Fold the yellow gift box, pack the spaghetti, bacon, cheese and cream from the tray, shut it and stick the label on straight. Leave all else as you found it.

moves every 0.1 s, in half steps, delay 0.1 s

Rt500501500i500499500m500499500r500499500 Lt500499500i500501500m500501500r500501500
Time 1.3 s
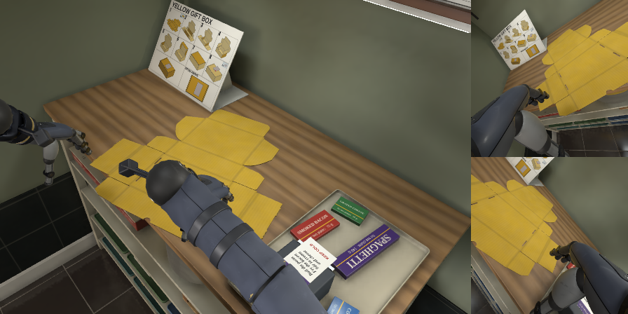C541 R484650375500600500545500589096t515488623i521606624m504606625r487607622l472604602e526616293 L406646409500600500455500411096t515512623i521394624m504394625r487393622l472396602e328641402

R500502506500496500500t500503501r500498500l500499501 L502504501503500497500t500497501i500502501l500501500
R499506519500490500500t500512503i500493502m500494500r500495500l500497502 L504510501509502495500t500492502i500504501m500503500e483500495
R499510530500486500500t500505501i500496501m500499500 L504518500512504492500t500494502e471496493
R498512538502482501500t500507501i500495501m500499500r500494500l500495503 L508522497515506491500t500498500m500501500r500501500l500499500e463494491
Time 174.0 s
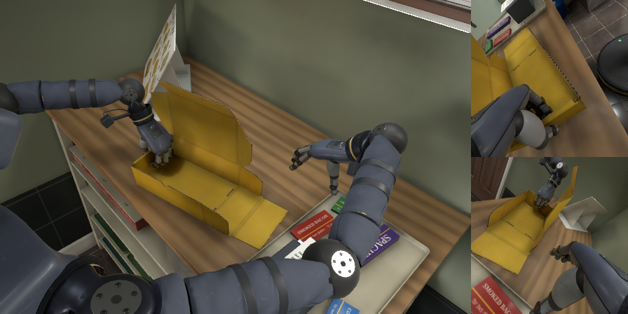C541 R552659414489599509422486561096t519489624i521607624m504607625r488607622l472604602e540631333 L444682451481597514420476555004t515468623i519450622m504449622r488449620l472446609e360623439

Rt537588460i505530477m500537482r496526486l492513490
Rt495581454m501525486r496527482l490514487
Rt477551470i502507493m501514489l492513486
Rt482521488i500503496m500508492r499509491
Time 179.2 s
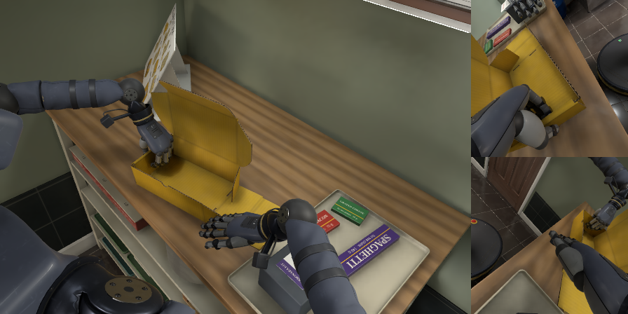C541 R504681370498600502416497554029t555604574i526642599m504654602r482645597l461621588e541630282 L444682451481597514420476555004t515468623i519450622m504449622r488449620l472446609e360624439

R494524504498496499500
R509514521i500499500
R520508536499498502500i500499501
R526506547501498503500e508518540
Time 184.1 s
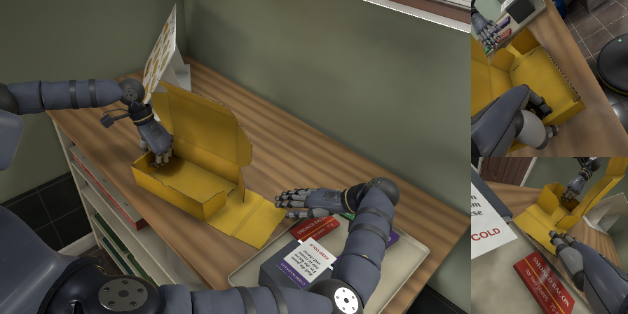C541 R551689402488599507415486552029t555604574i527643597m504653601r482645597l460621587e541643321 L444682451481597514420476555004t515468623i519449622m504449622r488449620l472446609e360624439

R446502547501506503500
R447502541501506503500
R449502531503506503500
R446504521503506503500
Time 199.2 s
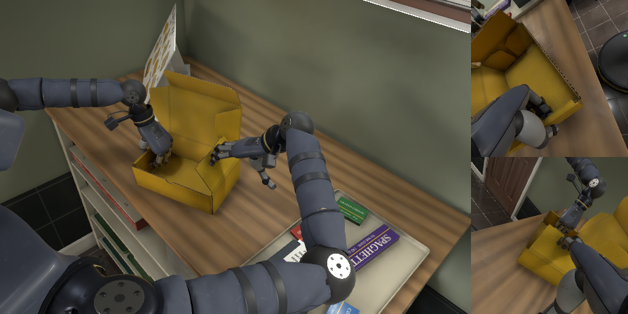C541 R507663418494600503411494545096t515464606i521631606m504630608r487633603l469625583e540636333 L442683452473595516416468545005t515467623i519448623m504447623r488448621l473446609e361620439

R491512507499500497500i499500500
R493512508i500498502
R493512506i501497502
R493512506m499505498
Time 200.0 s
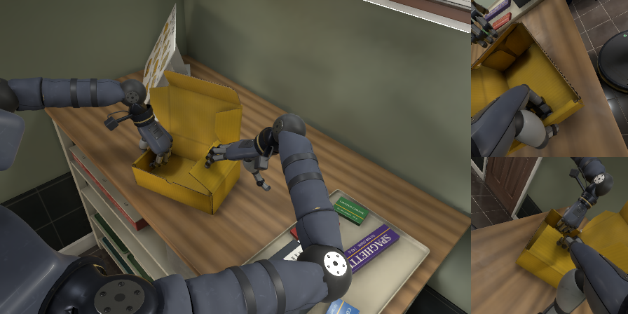C541 R504667419496600502411495546096t515464606i521630607m504633607r487631604l469625583e539638335 L442683452473595516416469545005t515467623i519448624m504447623r488448621l473446609e361620439

R493512508499500497500t500501502i500499502m500496503r500498502l501499502
R493514508t500502501i500499500m500497501r500497502l501499502
R493514508t500507505i500496502m500495502r500495504l502496504
R495514507497500497500t500515510i499491505m500493503
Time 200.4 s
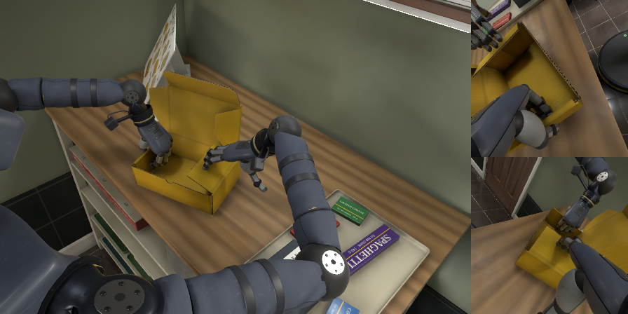C541 R502669420497600502411496545096t515465608i521629608m504630609r487629606l470624585e538638336 L442683452473595516416469545004t516467623i519447624m504447623r488448621l473446609e361620439

R495512507t500522513i499488507m500492504r500496503l501497503
R495510507t501518509r500498502
R496508505t501521508i500489505m500492504
R499506504t501516505m500494503
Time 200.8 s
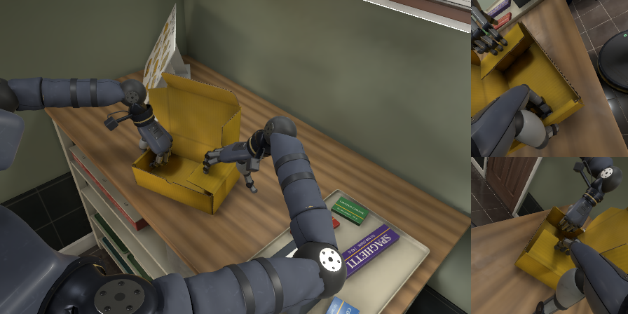C541 R501671421498600501411497545096t515485620i521619614m504623612r487624610l471620589e538639337 L442683452473595516416469545004t516467623i519447624m504447623r488448621l473446609e361620439

Ri500492503
Rt500504501i500495503m500497502
Rt499470488i501511496m500505500
Rt498469488i501514495
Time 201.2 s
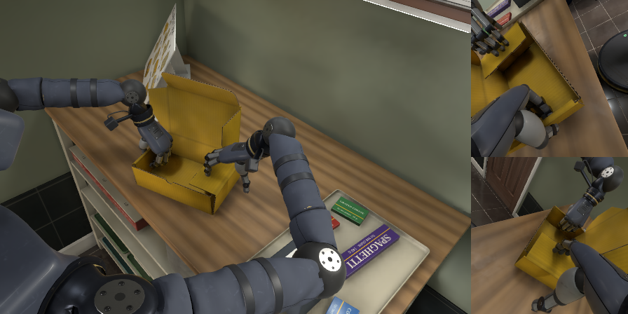C541 R500671421498600501411497546096t516501625i520611617m504617615r487624611l471619590e538639337 L442683452473595516416469545004t516467623i519447624m504447623r488448621l473446609e361620439

Rt497476489i501514494m500505499 Li501511496r501502499
Rt500492495i500503498m500502499
Ri500498501
Li500512495m500506498r500501500
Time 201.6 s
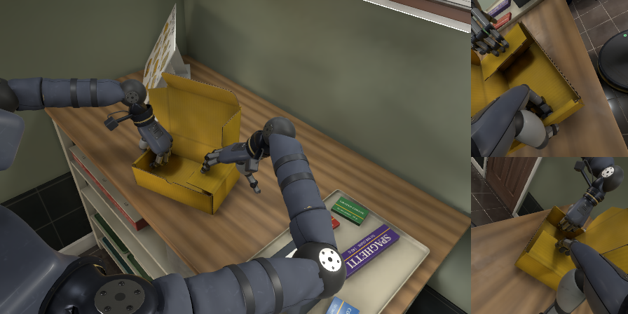C541 R500671421498600501411498545096t514471613i521626612m504623614r487624611l471619590e538639337 L442683452473595516416468545004t516467623i520447624m504447623r488448621l473446609e361620439

Ri500498501
R499502504t500505503i500492505m500494505r500494505l501496504
R493502508499500497500t500511507i500489508m500489508r500489508l501492508
R484504513498500495500t500507504i500497501m500498500r500495504l500496504
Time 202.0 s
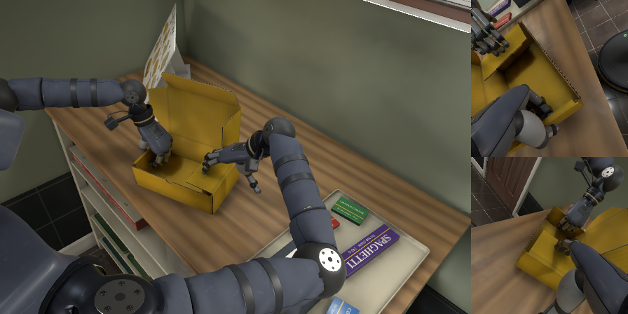C541 R500671421498600501411498546096t515471613i521621614m504623614r487623612l471618591e538639337 L442683452473595516416468545005t516467623i519447624m504447623r488447621l473446609e361620439

R480504513496500494500t501515506i500492502m500495500r500496502l500496503
R479504515496500494500t501519505i500491502m500496500r500498501l500497502
R477504514496500494500t501529506i499485505m500491503l500498502
R479506515495500491500t501517503i500492503m500495502
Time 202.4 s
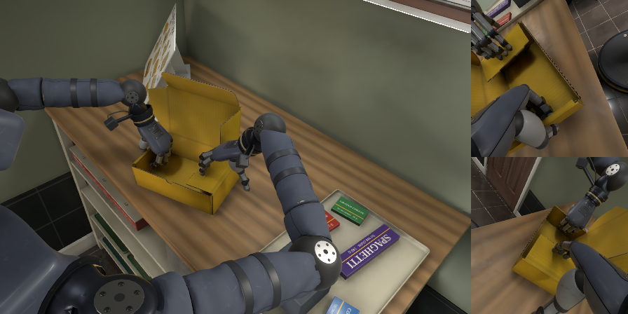C541 R496671423501600500411501545096t516488621i521610619m504616617r487615617l472611597e536639341 L442683452473595516416468545005t516467623i519447624m504447623r488447621l473446609e361620439

R481508514495500491500t501518502i500491503m500495502r500498501l500498501
R484512513495500491500t500510501i500489505m500490505r500493504l500493505
R485514511495500491500t500518501i500486506m500488506r500490504l500492506
R490516509495500491500t499508501i500492504m500492504r500491503
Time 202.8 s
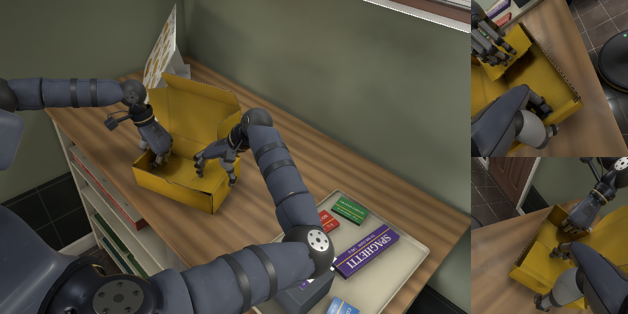C541 R492672425507600497411508545075t516512625i521597624m504607621r488611619l472608599e534638346 L442683452473595516416469545005t516467623i519447624m504447623r488447621l473446609e361620439

R495520507495500491500t500520498i500485501m500482501r500490501l500493504
R498522506495500491500t501522495i500482498r500486500l500489505
R501522503495500491500
R499524502497500492500t502523492i500486496m500493499r500489500l501490504
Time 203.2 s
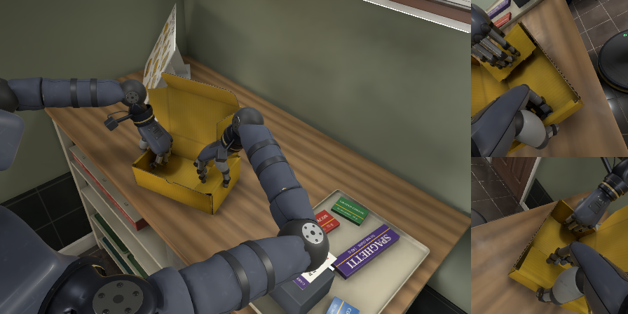C541 R491675426514599493412515545049t516521626i521582628m505588625r488597622l472598606e532637349 L442683452473595516416468545005t516467623i519447624m504447623r488447621l473446609e361620439

R499524502496500494500t503534486i500476493m500479497r500486500l500486502e499498502
R501522503r500480500l500480501e499498502
R501518503498498499500t503531487i500484496r500484500
R497516503t503531487m500493499r500488500l500489499
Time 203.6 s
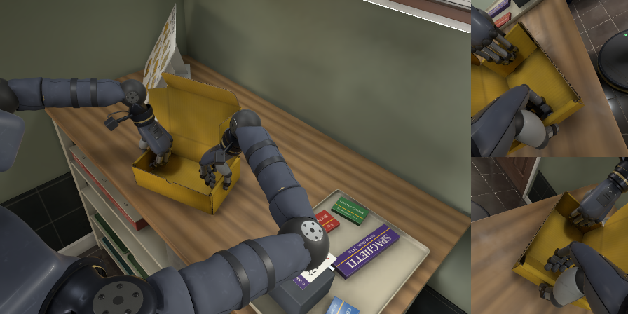C541 R493678425518598491413521546021t516530623i521563623m505569623r488578622l472579610e532637349 L442683452473595516416468545005t516467623i519447624m504447623r488448621l473446609e361620439

R497512503i499491498m500495500r500492500l500493500
R497512501
R499512502
R501512503
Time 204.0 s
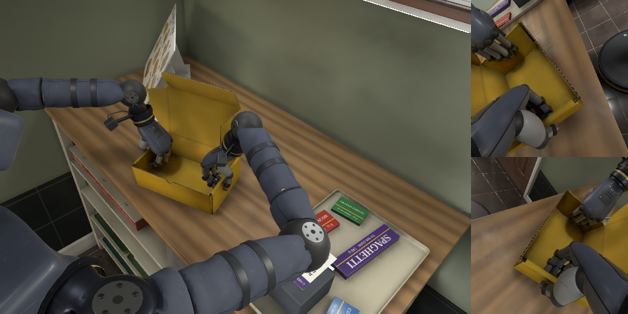C541 R494678425519598491413521545015t516533622i521562623m504564623r488565622l472567609e533637348 L442683452473595516416468545005t516467623i519447624m504447623r488448621l473446609e361620439

R502512501i500489497m500496499
R502510501t503526488m500495498
Rt504529487i500485495m500491497r500497500l500497500
R501512503t504529488m500490497r500496499l500496500
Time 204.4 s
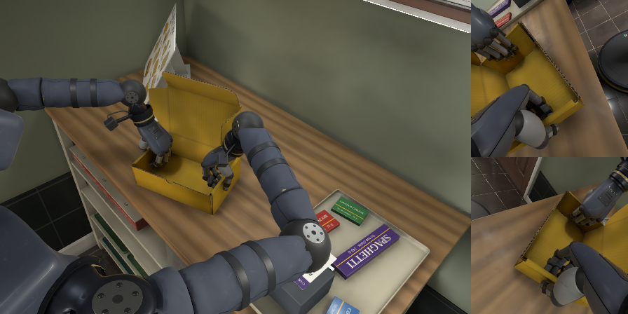C541 R494678425518598491413520545015t516534622i521563624m504565623r488565622l472566609e533637348 L442683452473595516416469545005t516467623i519447624m504447623r488448621l473446609e361620439

Ri499485496r500494498
hold
hold
hold
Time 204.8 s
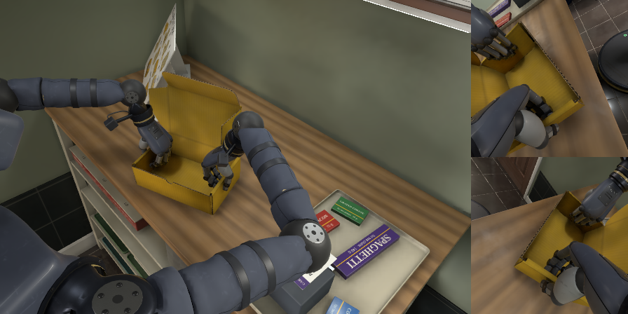C541 R494678424518598491413520545011t516535622i520561624m504562623r487561621l472562609e533637348 L442683452473595516416469545005t516467623i519447624m504447623r488448621l473446609e361620439

hold
hold
hold
Ri500490496m500494497r501497499
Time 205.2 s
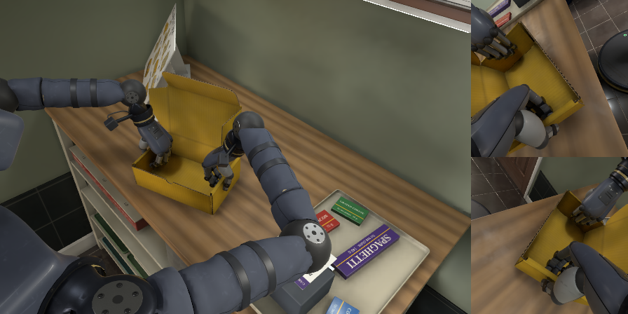C541 R495678424519598491413521545008t516537622i520559624m504560623r487560621l472562609e533637348 L442683452473595516416468545005t516467623i519447624m504447623r488448621l473446609e361620439

hold
Rt503525488
Rt503527488i500489497m501492497l500497500
hold
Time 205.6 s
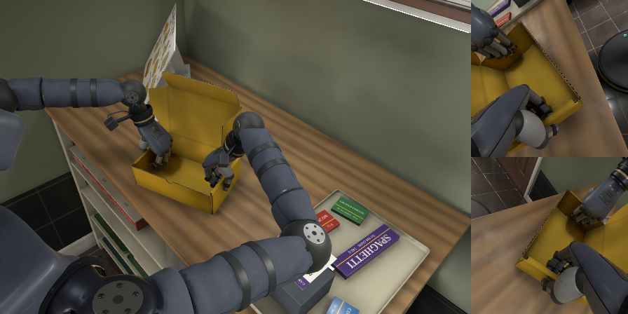C541 R495679424519598491413521545005t516538622i520558623m504558622r488559620l472562609e533637347 L442683452473595516416468545005t516467623i519447624m504447623r488448621l473446609e361620439

Rm501492497
hold
R499514504t504528487
R499516502m500492496
R499518502
R499522502
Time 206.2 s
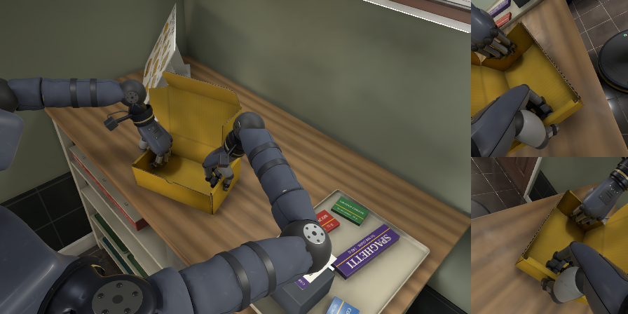C541 R495679424519598491413520545004t516538622i521557624m505557622r488558620l472559609e533637347 L442683452473595516416469545005t516467623i519447624m504447623r488448621l473446609e361620439

R499526502
R499528502t503529486i499486494m499496500
R499532502
R499534502
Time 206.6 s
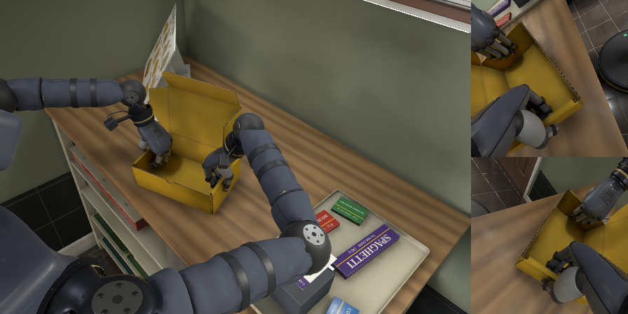C541 R495679424518598492413520545004t516537622i521556623m504557622r488558620l472559609e533637347 L442683452473595516416469545005t516467623i519447624m504447623r488447621l473446609e361620439

R501532503
hold
R502530501
hold
